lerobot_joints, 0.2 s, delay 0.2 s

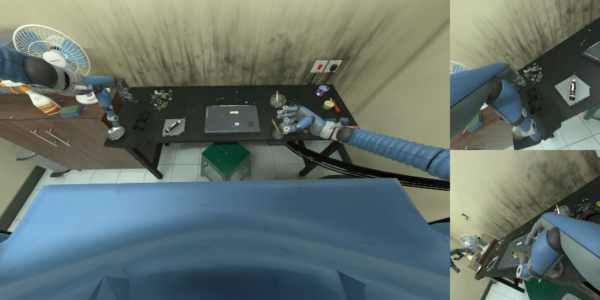R joints 37 63 108 81 6 -38 -46, 633 -304 868, -5 97 -24, 100 4 -4, 20, tips 29 42 176, 31 107 179, 11 70 119, -19 64 106. L joints 141 47 1 111 44 16 -89, 652 499 956, 0 0 -100, -100 0 0, 146, tips 26 11 198, 42 -161 200, 11 -161 200, -18 -64 106. Torso joints 339. Camera 88 -2 1487, 51 -1 -86, -2 -100 0
{"right_j1.pos": 36.9, "right_j2.pos": 63.1, "right_j3.pos": 107.7, "right_j4.pos": 81.4, "right_j5.pos": 5.6, "right_j6.pos": -37.6, "right_j7.pos": -46.2, "right_grip.pos": 13, "right_thumb_x.pos": 29.4, "right_thumb_y.pos": 42.3, "right_thumb_z.pos": 176.3, "right_index_x.pos": 30.9, "right_index_y.pos": 107.4, "right_index_z.pos": 178.6, "right_middle_x.pos": 11.0, "right_middle_y.pos": 70.1, "right_middle_z.pos": 119.1, "right_ring_x.pos": -18.5, "right_ring_y.pos": 64.4, "right_ring_z.pos": 106.4, "left_j1.pos": 140.5, "left_j2.pos": 47.2, "left_j3.pos": 1.2, "left_j4.pos": 110.8, "left_j5.pos": 43.9, "left_j6.pos": 15.7, "left_j7.pos": -89.1, "left_grip.pos": 95, "left_thumb_x.pos": 26.3, "left_thumb_y.pos": 10.6, "left_thumb_z.pos": 198.3, "left_index_x.pos": 42.2, "left_index_y.pos": -161.1, "left_index_z.pos": 200.0, "left_middle_x.pos": 10.9, "left_middle_y.pos": -160.9, "left_middle_z.pos": 199.8, "left_ring_x.pos": -18.4, "left_ring_y.pos": -64.5, "left_ring_z.pos": 106.0, "t1.pos": 339.3}

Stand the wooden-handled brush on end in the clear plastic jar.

{"right_j1.pos": 40.3, "right_j2.pos": 66.4, "right_j3.pos": 104.9, "right_j4.pos": 89.0, "right_j5.pos": 0.2, "right_j6.pos": -26.9, "right_j7.pos": -46.8, "right_grip.pos": 13, "right_thumb_x.pos": 29.5, "right_thumb_y.pos": 42.4, "right_thumb_z.pos": 176.3, "right_index_x.pos": 30.6, "right_index_y.pos": 106.8, "right_index_z.pos": 178.4, "right_middle_x.pos": 11.0, "right_middle_y.pos": 70.2, "right_middle_z.pos": 119.3, "right_ring_x.pos": -18.5, "right_ring_y.pos": 64.4, "right_ring_z.pos": 105.9, "left_j1.pos": 140.5, "left_j2.pos": 47.2, "left_j3.pos": 1.2, "left_j4.pos": 110.8, "left_j5.pos": 43.9, "left_j6.pos": 15.7, "left_j7.pos": -89.1, "left_grip.pos": 95, "left_thumb_x.pos": 26.4, "left_thumb_y.pos": 10.4, "left_thumb_z.pos": 198.4, "left_index_x.pos": 42.2, "left_index_y.pos": -161.0, "left_index_z.pos": 200.0, "left_middle_x.pos": 10.9, "left_middle_y.pos": -161.1, "left_middle_z.pos": 199.8, "left_ring_x.pos": -18.3, "left_ring_y.pos": -64.5, "left_ring_z.pos": 106.1, "t1.pos": 339.2}
